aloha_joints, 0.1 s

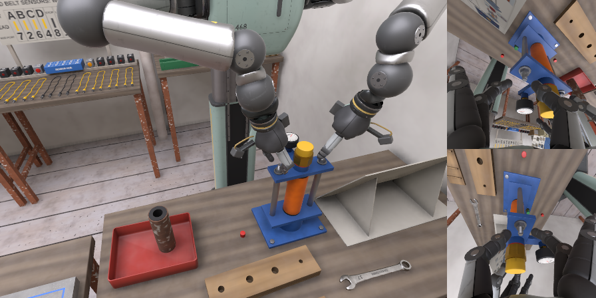R joints 96 36 -104 109 -62 11 -31, 476 -66 290, -9 33 -94, -97 -26 0, 34, tips 0 -27 145, 23 101 131, 0 25 147, -23 101 130. L joints 108 25 -119 100 -59 30 -69, 472 78 297, -28 -19 -94, 58 -82 0, 32, tips 0 26 145, 23 -95 136, 0 -24 147, -23 -100 131. Torso joints 851. Base. Camera 922 -317 734, -76 19 -62, 26 97 -3
[1.878, 0.432, -2.086, 1.740, -1.029, 0.529, -1.203, 0.26, 0.000, 0.026, 0.145, 0.023, -0.095, 0.136, 0.000, -0.024, 0.147, -0.023, -0.100, 0.131, 1.670, 0.635, -1.806, 1.903, -1.077, 0.198, -0.544, 0.27, 0.000, -0.027, 0.145, 0.023, 0.101, 0.131, 0.000, 0.025, 0.147, -0.023, 0.101, 0.130, 0.851, 0.000, 0.000, 0.000]

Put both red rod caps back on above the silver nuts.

[1.917, 0.523, -2.019, 1.929, -1.069, 0.455, -0.974, 0.24, 0.000, 0.025, 0.145, 0.023, -0.098, 0.134, 0.000, -0.024, 0.147, -0.023, -0.102, 0.130, 1.716, 0.691, -1.813, 1.931, -1.130, 0.223, -0.597, 0.24, 0.000, -0.025, 0.145, 0.023, 0.103, 0.129, 0.000, 0.023, 0.147, -0.023, 0.102, 0.129, 0.851, 0.000, 0.000, 0.000]
